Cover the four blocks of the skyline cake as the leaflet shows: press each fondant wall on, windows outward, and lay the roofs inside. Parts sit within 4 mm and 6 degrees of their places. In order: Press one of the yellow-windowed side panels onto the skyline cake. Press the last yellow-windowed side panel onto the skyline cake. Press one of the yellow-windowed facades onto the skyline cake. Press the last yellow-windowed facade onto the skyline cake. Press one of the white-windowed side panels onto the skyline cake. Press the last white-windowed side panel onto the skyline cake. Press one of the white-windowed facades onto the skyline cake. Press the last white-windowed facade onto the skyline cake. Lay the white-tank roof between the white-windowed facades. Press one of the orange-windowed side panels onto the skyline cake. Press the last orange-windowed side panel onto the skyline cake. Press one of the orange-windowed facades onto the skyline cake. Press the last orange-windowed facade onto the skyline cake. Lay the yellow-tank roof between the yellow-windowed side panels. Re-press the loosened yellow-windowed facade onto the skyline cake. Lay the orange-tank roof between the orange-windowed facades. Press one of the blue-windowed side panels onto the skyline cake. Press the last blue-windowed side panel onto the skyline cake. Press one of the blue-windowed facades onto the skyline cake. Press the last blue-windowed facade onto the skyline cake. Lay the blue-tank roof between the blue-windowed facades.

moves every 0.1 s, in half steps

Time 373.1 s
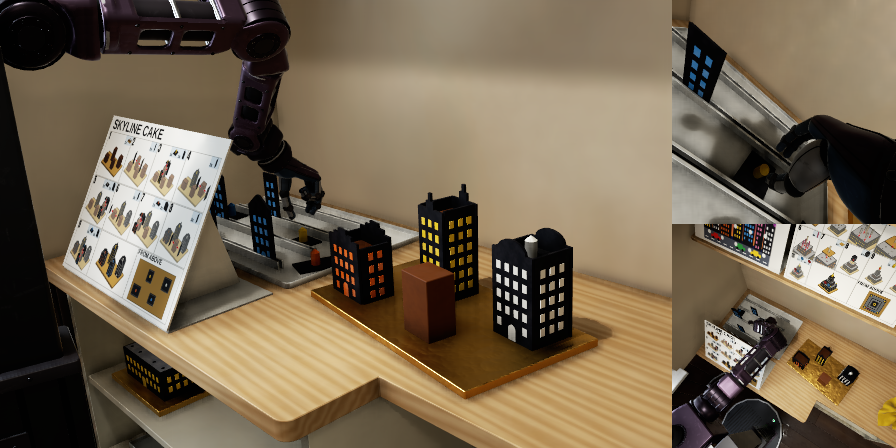C518 R474604596500600499580500561028t513519604i520560605m506560605r492533555l482533550e469514533

R496546498
R496534500
R496518498
R498506499
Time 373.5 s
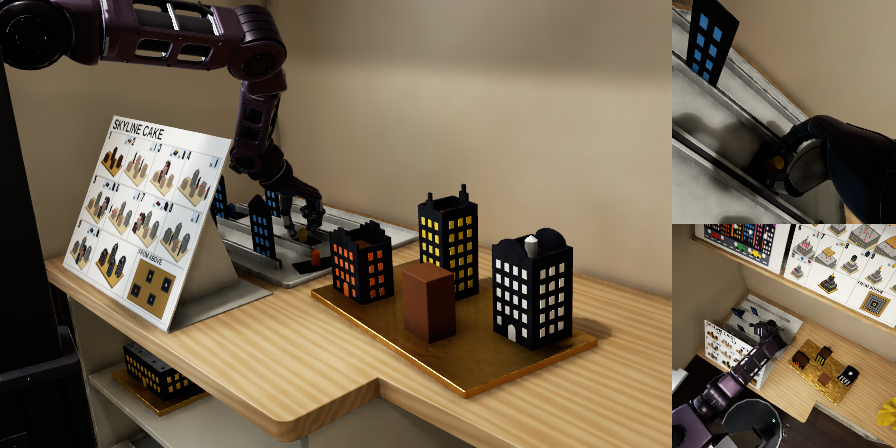C518 R474612596500600499580500561028t513519604i520560605m506560605r492533555l482533550e467520535

hold
hold
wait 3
Rt500505500i500496500m500496500
hold
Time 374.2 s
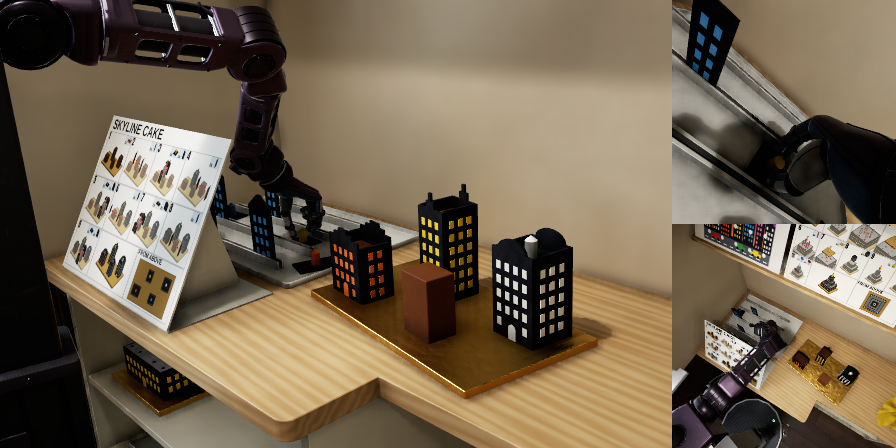C518 R474612596500600499580500561024t513521604i520558605m506558605r492533555l482533550e467520535

Rt500505500i500496500m500496500
Rt500504500i500496500m500496500
Rt500504500i500496500m500496500
Rt500504500i500496500m500496500
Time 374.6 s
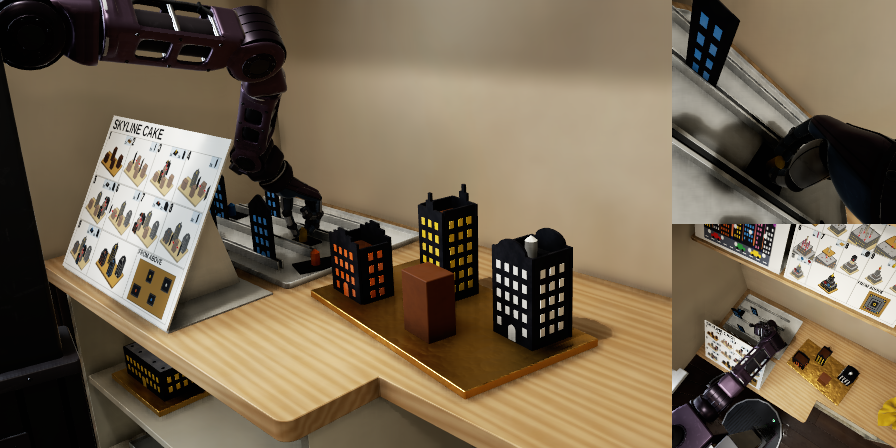C518 R474612596500600499580500561014t513526604i520553605m506553605r492533555l482533550e467520535

Rt500504500i500496500m500495500
Rt500502500i500496500m500495500
Ri500500499m499500500
Rt500501499r500500499l500500499
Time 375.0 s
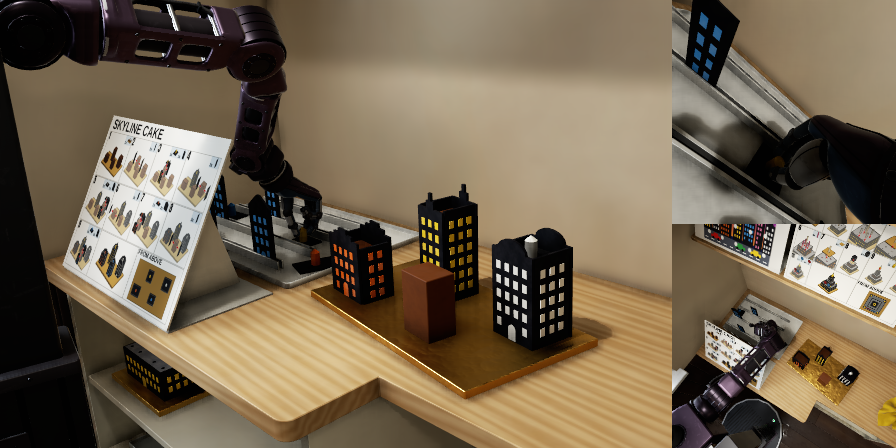C518 R474612596500600499580500561012t513527605i520551605m505551606r492533555l482533550e467520535

Ri500501500
hold
Rl500500499
R498496499
R500476500
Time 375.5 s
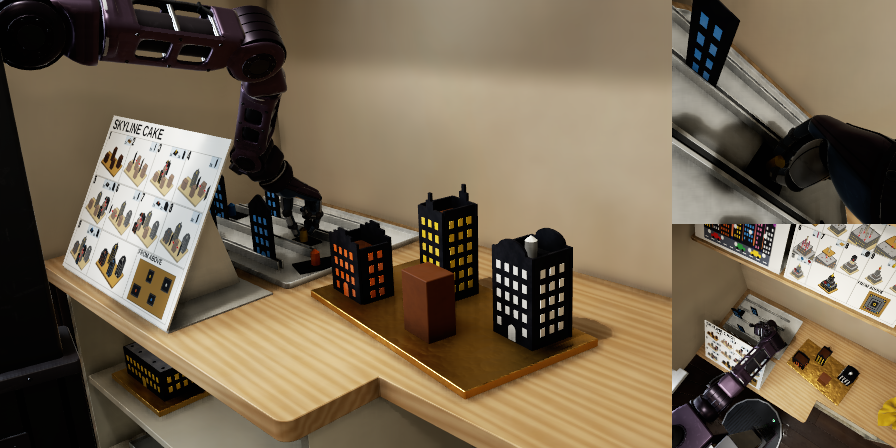C518 R474612596500600499580500561013t513527604i520552605m505552605r492533555l482533549e467520535

R500452500
R501426498500506500500
R501408498500512500500
R500392500500518500500
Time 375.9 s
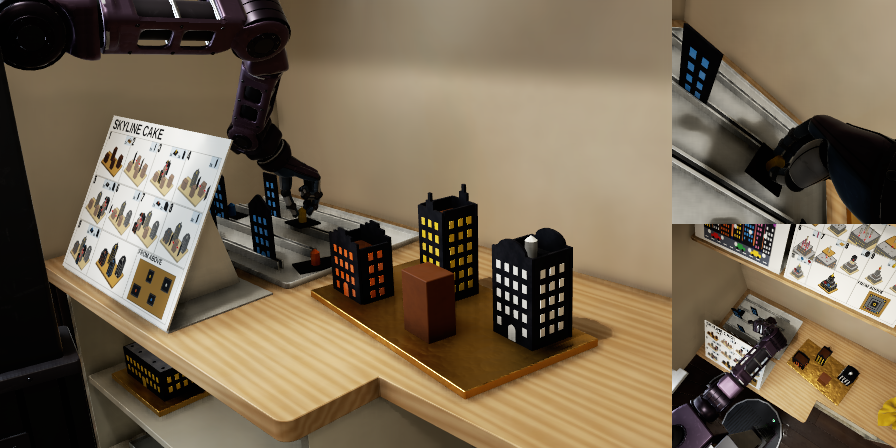C518 R474600596500600500582500558013t513527604i520552605m505552605r492533554l482533549e469511533

R498384504498522499500
R497388503498524499500
R497396501498522499500
R498410499500518500500
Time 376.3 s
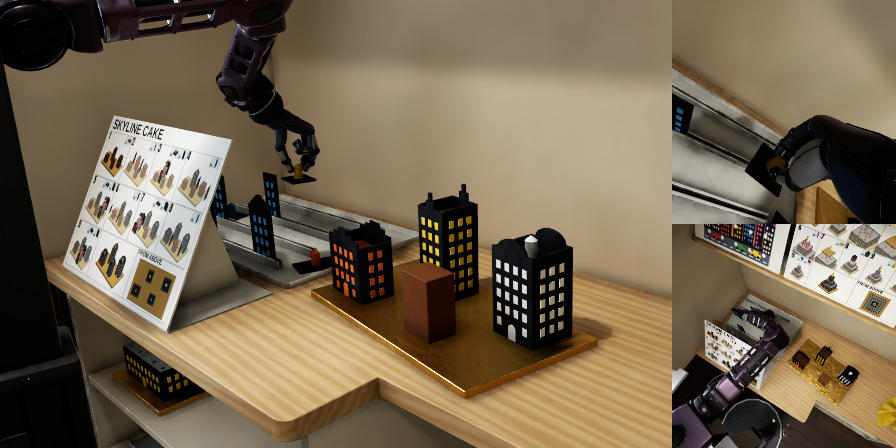C518 R474578597501600499589500545013t513527604i520552605m505552605r492533554l482533549e471499530

R502424496500516500500
R504438491499518502500
R509448484500520500500
R515462476500520500500
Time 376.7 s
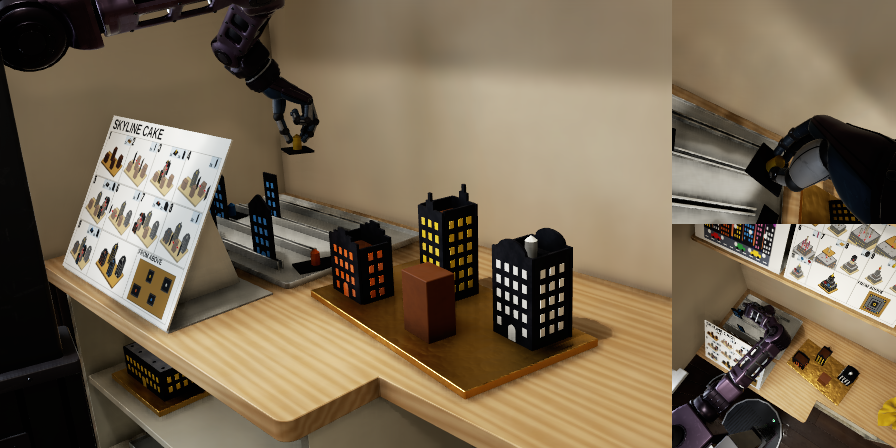C518 R476566595500600499594500534013t513527604i520552605m505552605r492533554l482533549e472493527

R520472470500522500500
R531484455500526500500
R540492444498530499500e498458479
R551496431498534499500e497454477
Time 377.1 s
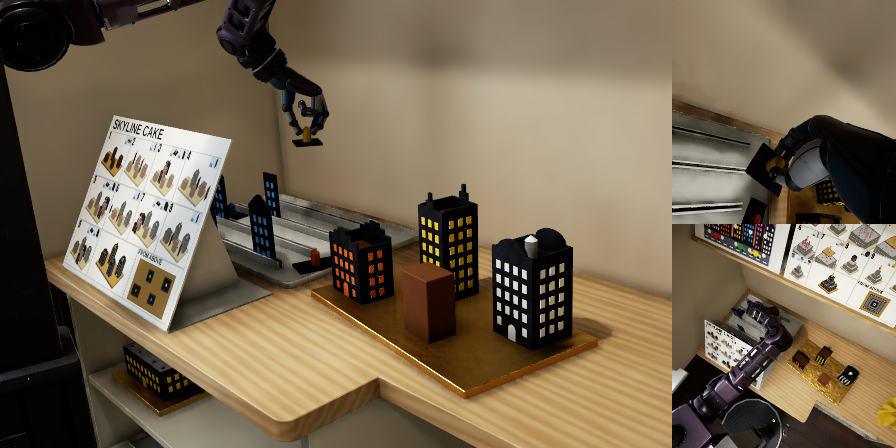C518 R482562588500600499598500518013t513527604i520552605m505552605r492533554l482533549e472487523

R556496424500538500500e499460473
R557496420500542500500
R558498419500542500500
R561498418498542499500
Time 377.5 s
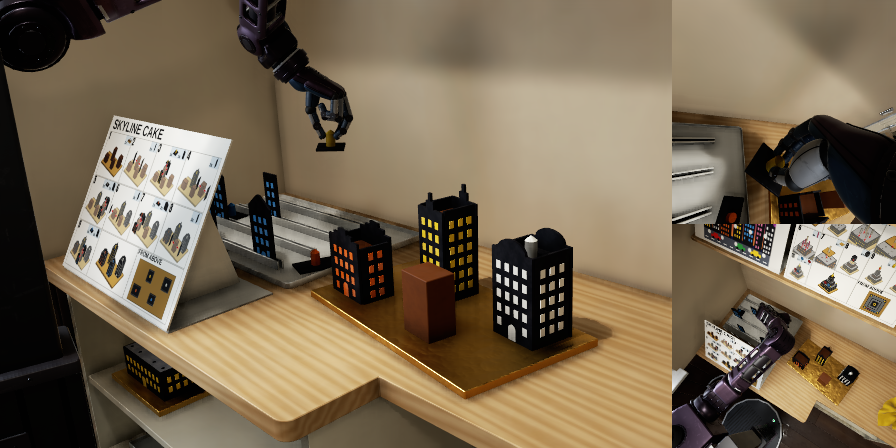C518 R491562575500600500600500495013t513527604i520552605m505552605r492533554l482533549e472480517

R562498418498542499500
R561498418498544499500
R560498419500542500500
R560498419500542500500
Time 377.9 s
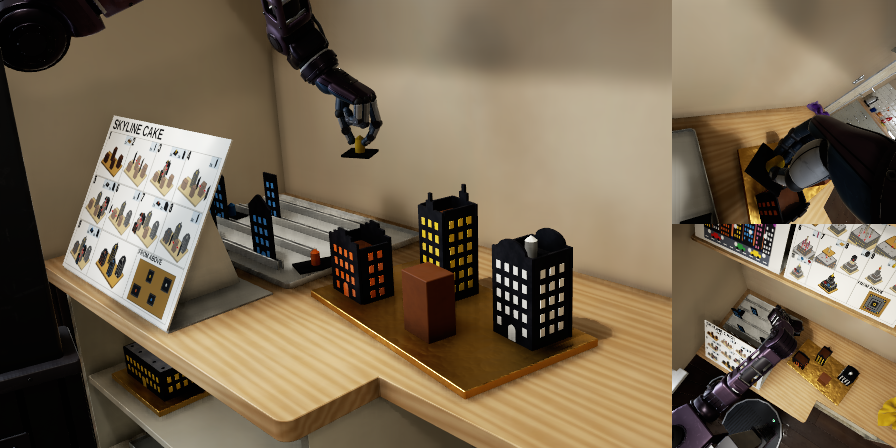C518 R506562557499600499593500464013t513527604i520552605m505552605r492533554l482533549e472476513

R560500419498542499500
R561500418498542499500
R560500419498542499500
R560498419500542500500
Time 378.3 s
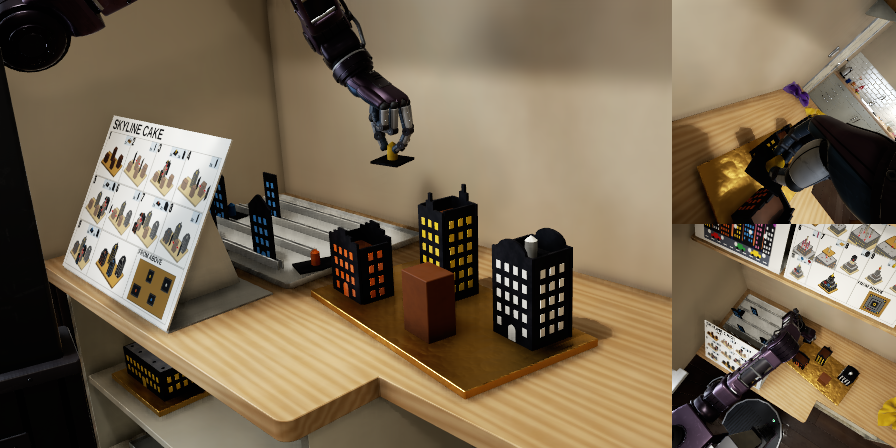C518 R518562542499600500579500439013t513527604i520552605m505552605r492533554l482533549e473475509

R559498421498542499500
R556498424498540499500
R551498431498536499500t500501500
R542498440500532500500
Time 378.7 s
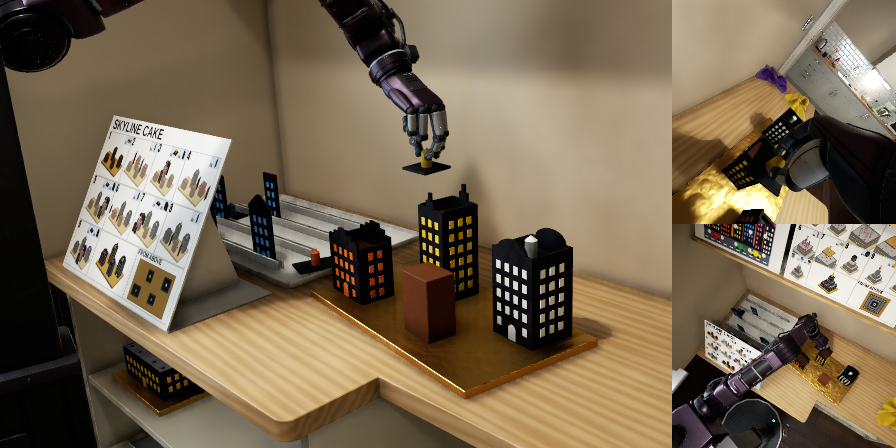C518 R530562527499600499560500420013t513527604i520552605m505552605r492533554l482533549e474478507

R533496451501526498500
R519496471499516497500
R505496489498506499500
hold
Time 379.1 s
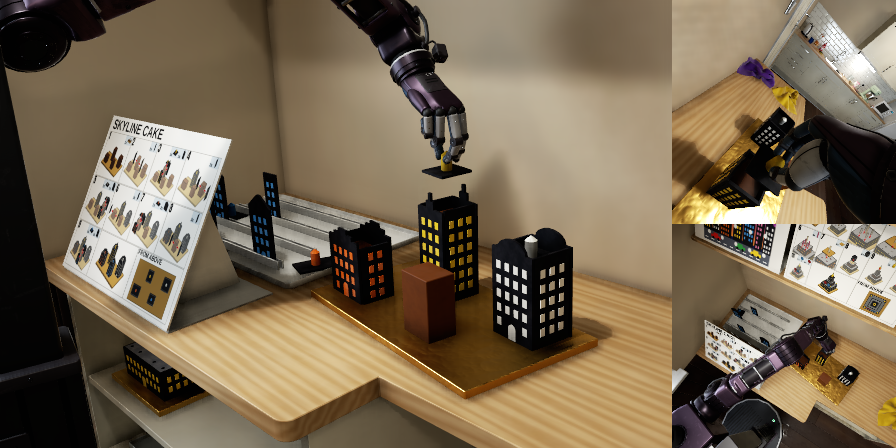C518 R535562520499600500550500414012t513527604i520552605m505552605r492533554l482533549e475481506

hold
R497498501
hold
hold
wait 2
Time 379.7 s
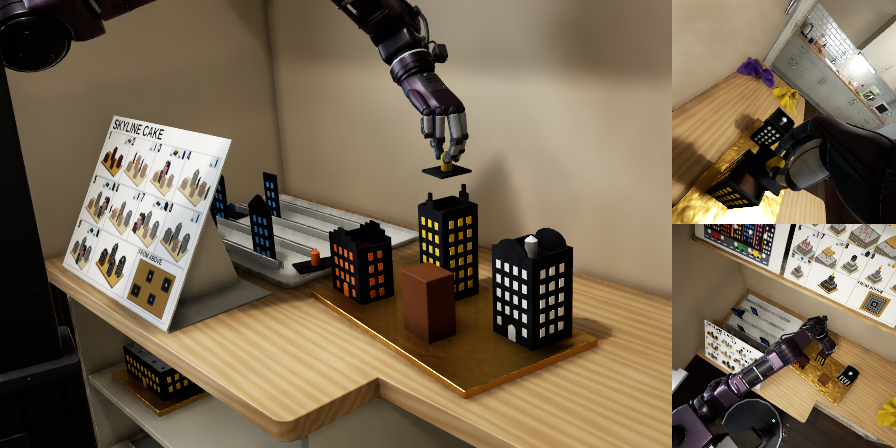C518 R535562521499600499550500414012t513527604i520552605m505552605r492533554l482533549e475481506

R495510502497500497500
R495520502495502496500
R495526502
R495522502
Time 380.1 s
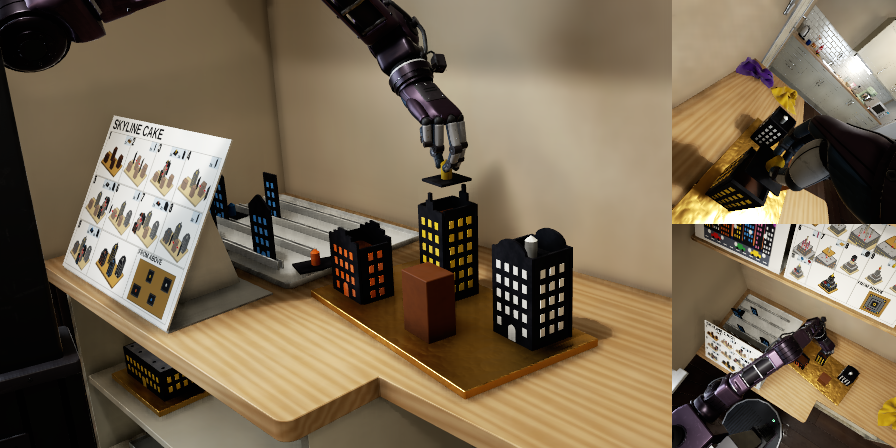C518 R535566521500600497550498413012t513527604i520552605m505552605r492533554l482533549e476483508

R495512502
hold
hold
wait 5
R498500499
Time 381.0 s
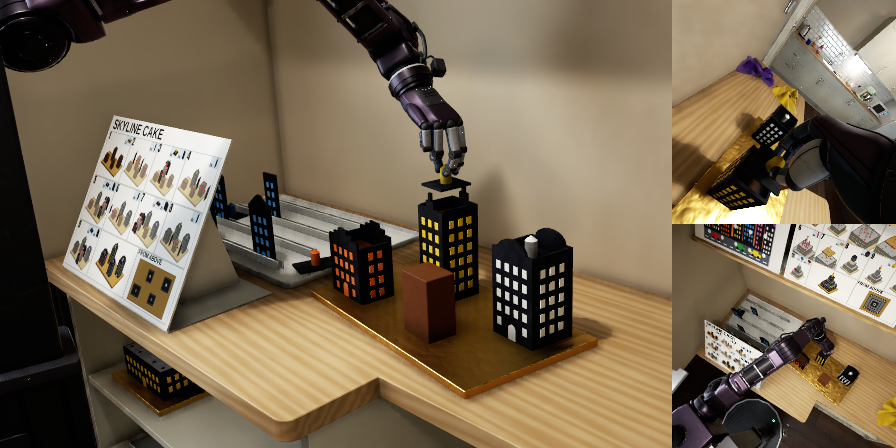C518 R535567521500600497550498413012t513527604i520552605m505552605r492533554l482533549e476484509

hold
hold
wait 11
R497502503
R497508503e502516501
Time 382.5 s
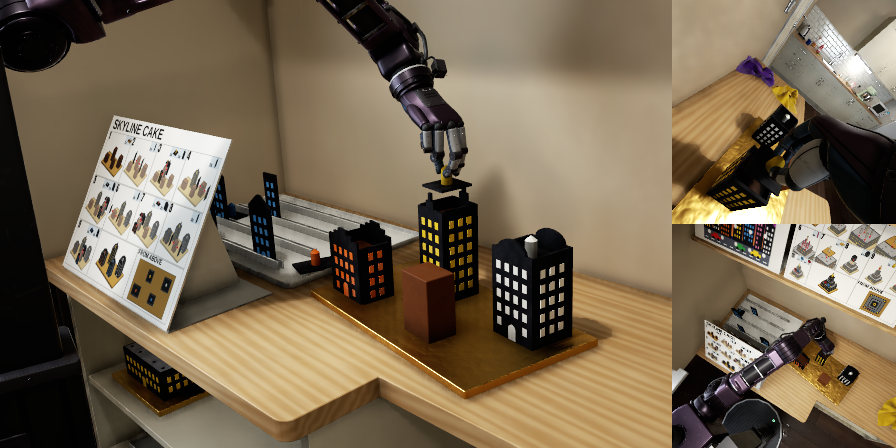C518 R535567521500600497550498413012t513527604i520552605m505552605r492533554l482533549e476484509

R497514501e502522501
R496510500e502518501
hold
R496498500
hold
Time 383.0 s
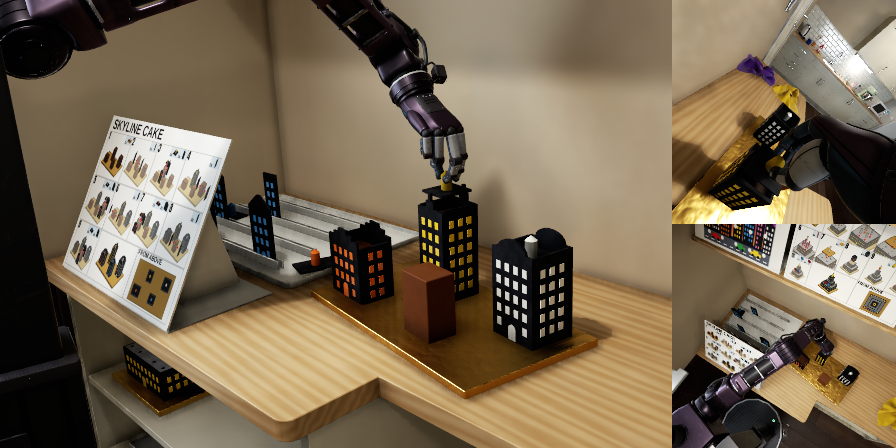C518 R535569521500600497550498413012t513527604i520552605m505552605r492533554l482533549e476487509

hold
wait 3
R496502500
R496512500e501518503
R497522501e501528503
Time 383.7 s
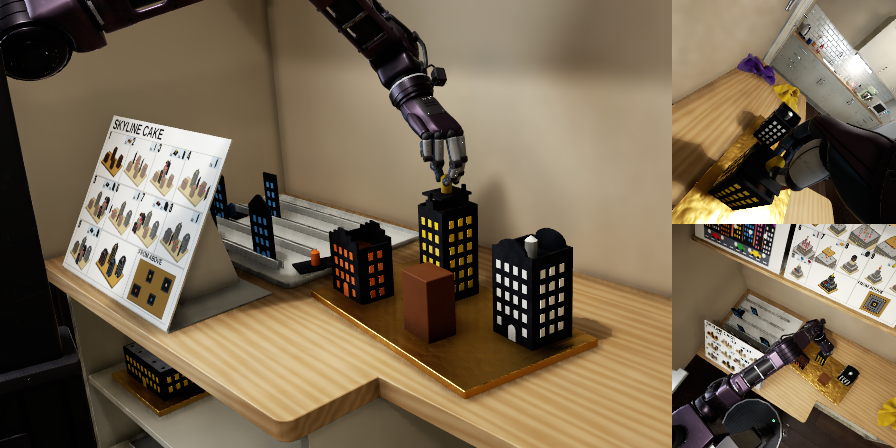C518 R535571521500600497550498413012t513527604i520552605m505552605r492533554l482533549e476487509

R497520501e501528503
Re501516503
hold
hold
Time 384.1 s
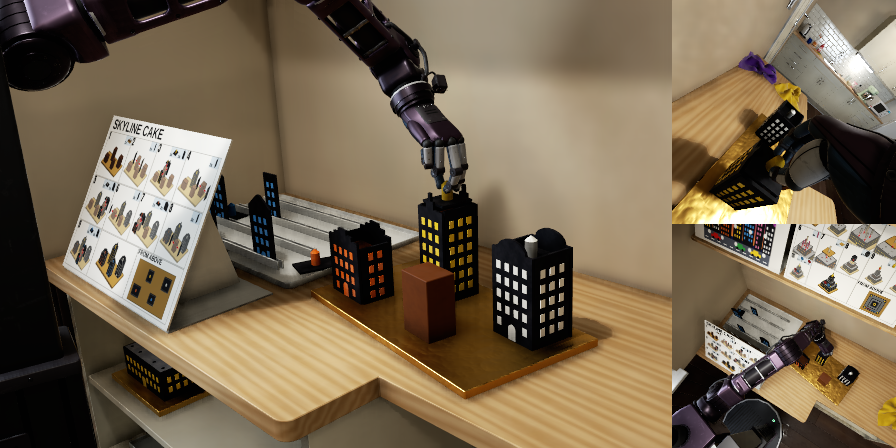C518 R535573521500600497550498413012t513527604i520552605m505552605r492533554l482533549e476490509

hold
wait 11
R497502501
R497508501e501514503
R496512500e501518503
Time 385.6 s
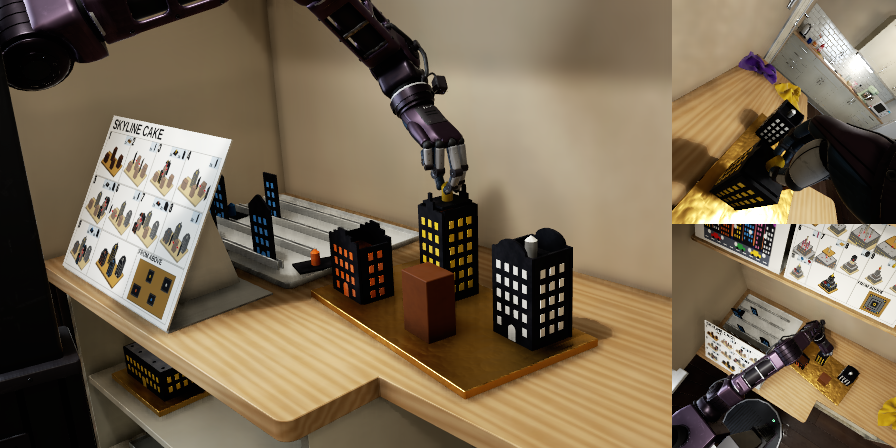C518 R535574521500600497550498413012t513527604i520552605m505552605r492533554l482533549e476491509

Re501514503
hold
hold
hold
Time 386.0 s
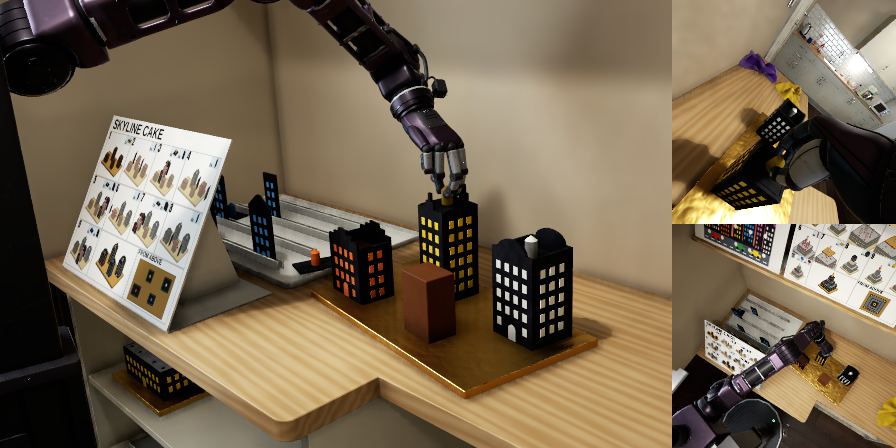C518 R535575521500600497550498413012t513527604i520552605m505552605r492533554l482533549e476492509

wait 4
R497502501
R497512501e501520503
R497520501e502528501
R497518501e500526500
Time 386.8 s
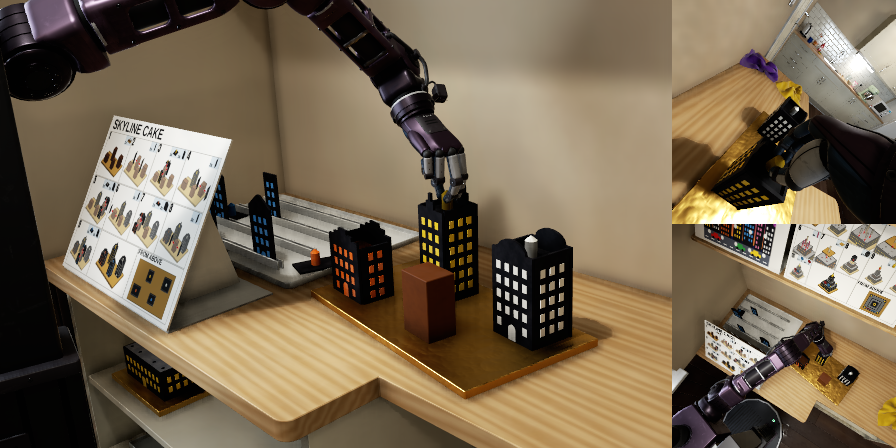C518 R535577521500600497550498413012t513527604i520552605m505552605r492533554l482533549e476495509

hold
hold
hold
hold
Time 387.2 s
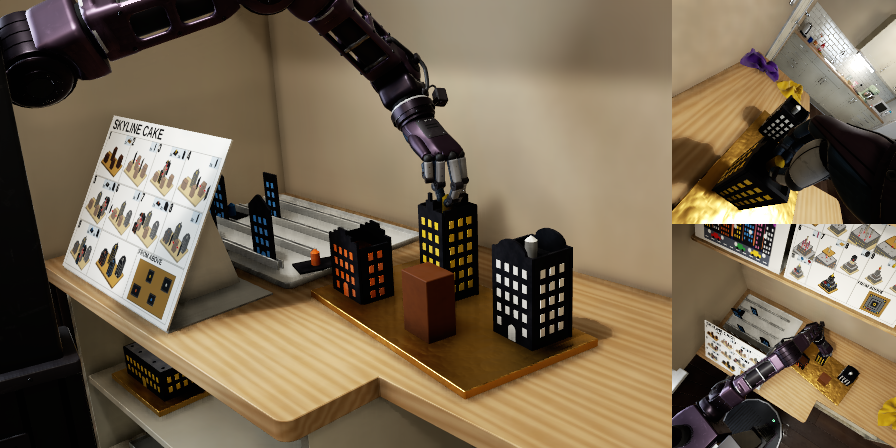C518 R535578521500600497550498413012t513527604i520552605m505552605r492533554l482533549e476496509

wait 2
R496498500t500501500
Rt500498500i500502500m500502500
Rt500497500i500503500m500503500
hold
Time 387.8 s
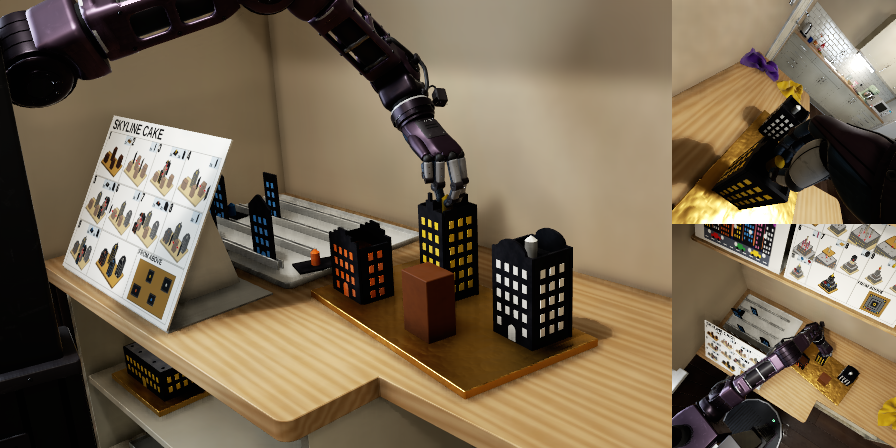C518 R535578521500600497550498413015t513526604i520554605m505553605r492533554l482533549e476495509

Ri500501500l500500501
Rr500500501
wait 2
R497494501
R497482501e501488503
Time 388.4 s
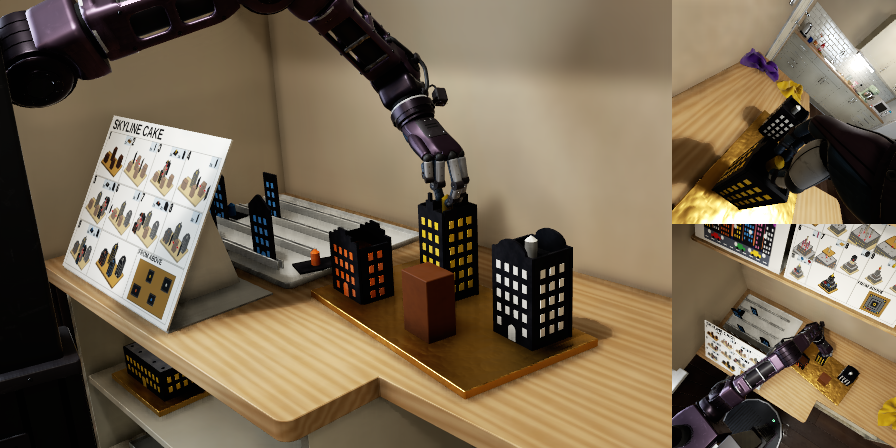C518 R535578521500600497550498413018t513524604i520555605m505555605r492533555l482533550e476495509

R496464500e501470503
R496452498e501458503
R496450500e501458503
R497458501e502464505
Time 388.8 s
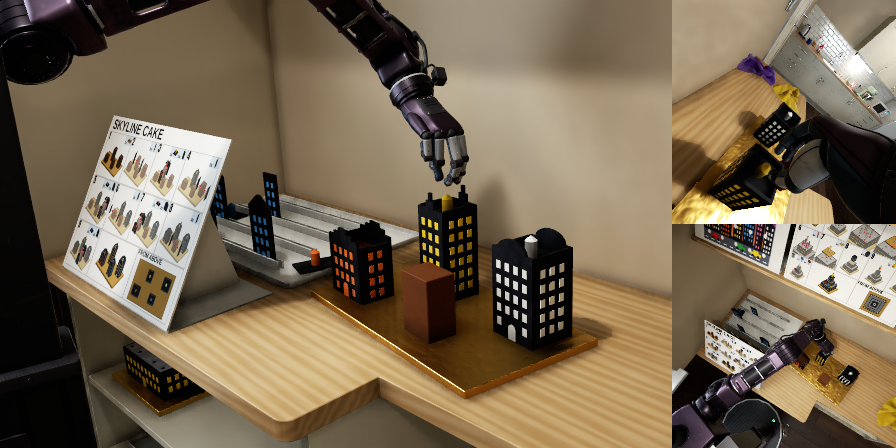C518 R535569521500600497550498413018t513524604i520555605m505555605r492533555l482533550e476488508

R497474501e502478505
Re502494505
hold
hold
hold
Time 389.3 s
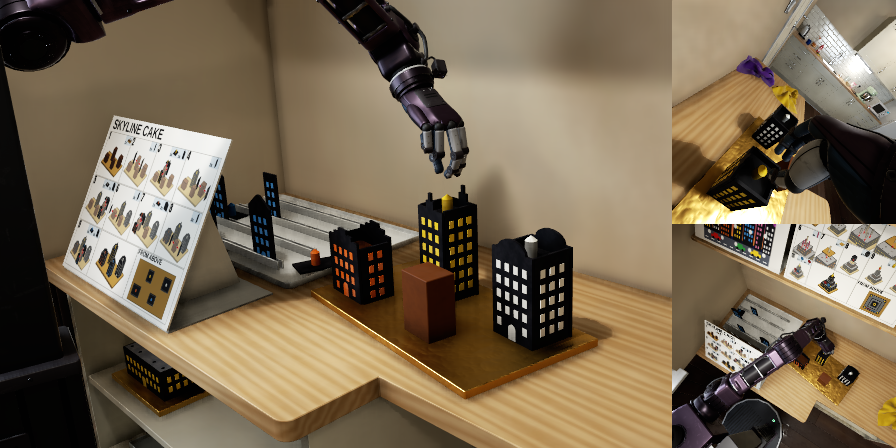C518 R535567521500600497550498413018t513524604i520555605m505555605r492533555l482533550e476484509

R496478500498498499500t500501500i500499500m500499500
R494462499500496500500
R492466499502488501500
R493482497504480502500i500499500
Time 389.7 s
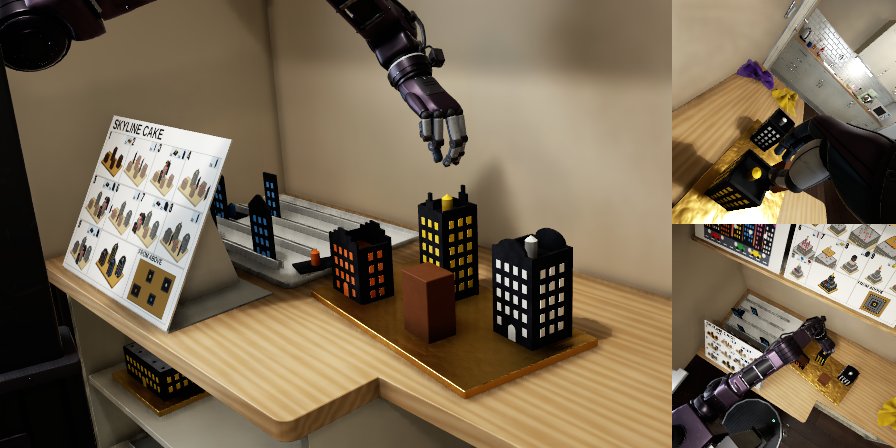C518 R534562521500600498552498415016t513525604i520554605m505554605r492533555l482533550e475480507

R493498497503470503500
R491504496505464504500
R489506495507458505500
R490506493507458505500
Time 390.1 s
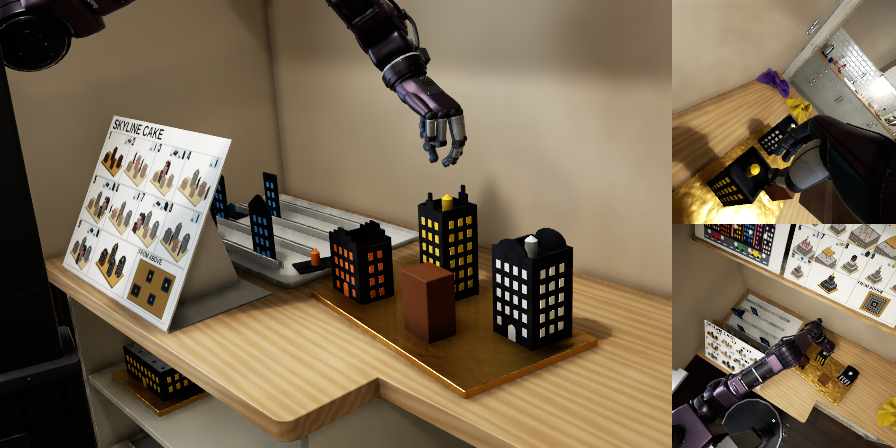C518 R533563520498600500570502429016t513525604i520553605m505554605r492533555l482533550e474476502

R490506493507458505500
R492506494504458506500t500498500i500501500m501501500
R493506497504458506500
R494506499504458506500t500500501i500500499m500499500
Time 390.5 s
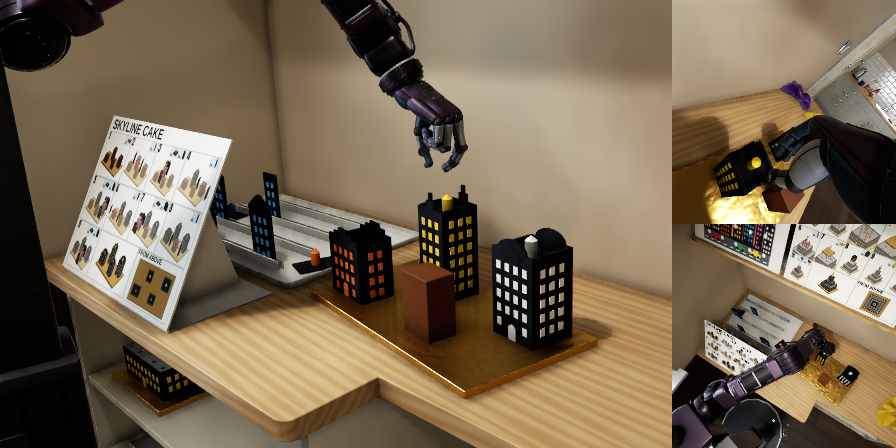C518 R532564519493600502587507452018t513524604i520554605m506555605r492533555l482533550e474474496

R497504501504458506500t500501500i500499500m500499500
R500504504503458508500
R504504506501458507500
R505502509501458507500
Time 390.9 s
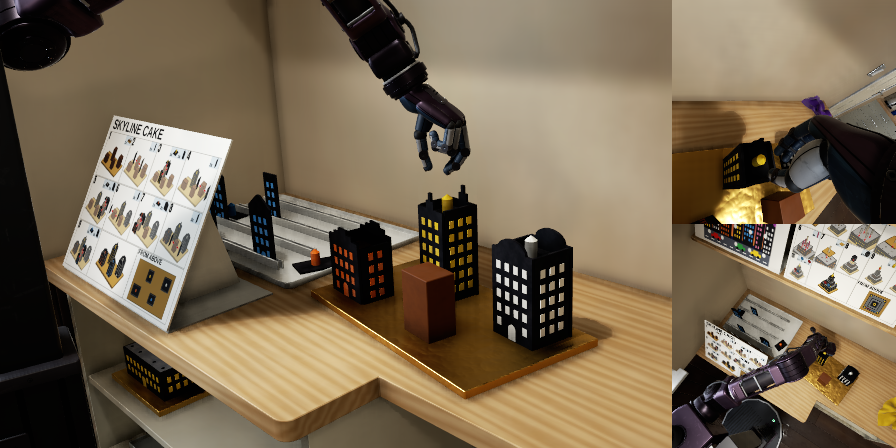C518 R532565519488599502597512478016t513525604i520553605m505554605r492533555l482533550e474474490

R508502512501458507500
R511500514501458507500
R514502517501458507500
R516502518499458508500
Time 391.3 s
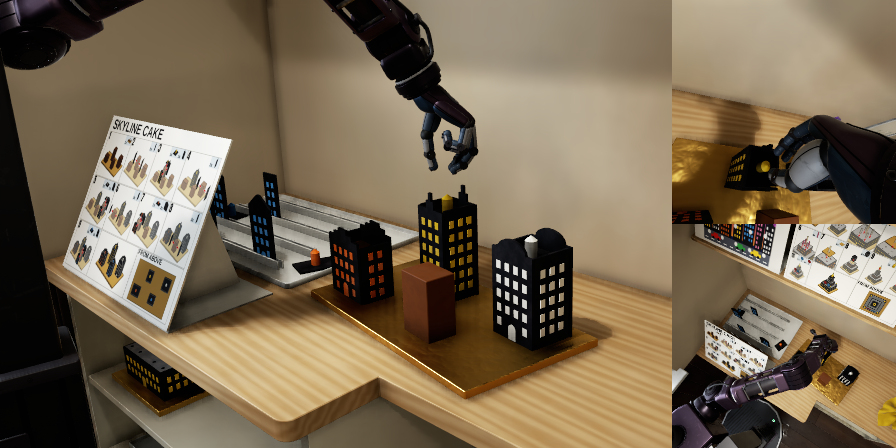C518 R534566521483598498598517506016t513525604i520553605m505554605r492533555l482533550e476480484

R516502518499458508500
R514502517499458508500
R512502516499458506500
R510500517498462505500
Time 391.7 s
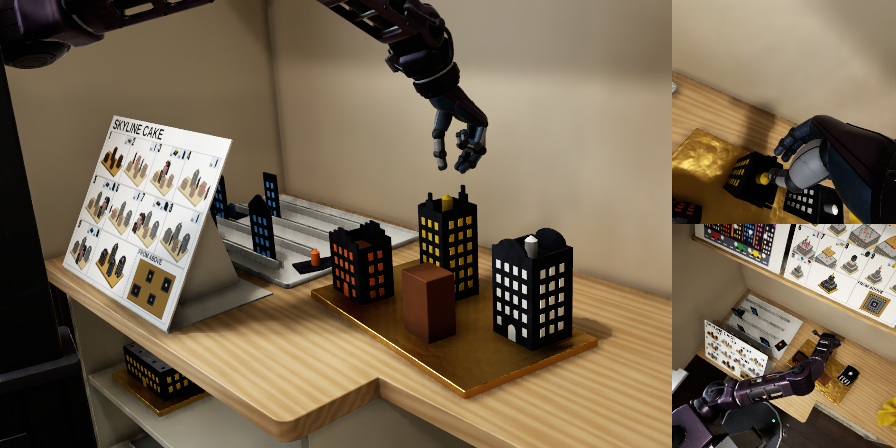C518 R537566524479597492592523532016t513525604i520553605m505554605r492533555l482533550e478490480

R509500515497468503500
R506500511497474503500
R501500507499484502500
R498498504
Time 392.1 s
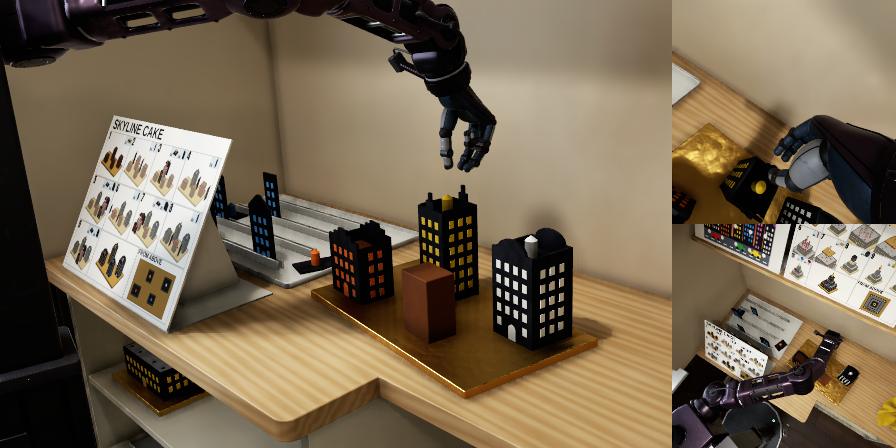C518 R539567526478597487584526548016t513525604i520553605m505554605r492533555l482533550e479496481

R497498501500498500500
hold
hold
hold
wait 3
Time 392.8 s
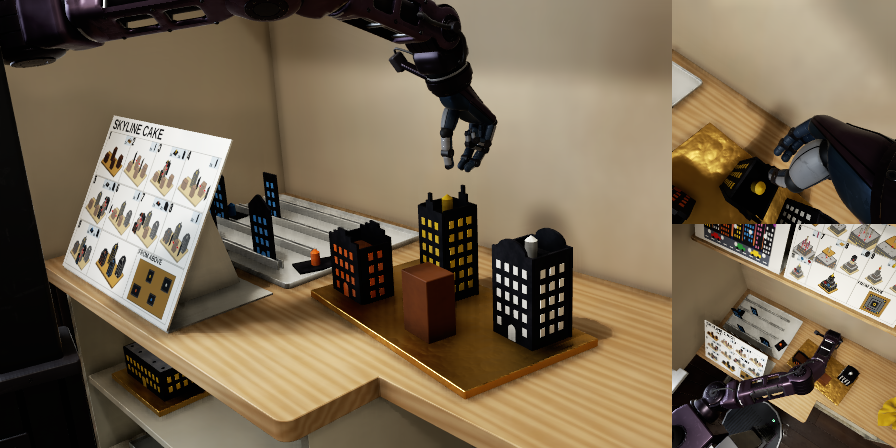C518 R539567526478597487584526548016t513525604i520553605m505554605r492533555l482533550e479497482

R497516501
R498534499498500499500
R499546502
R499544502
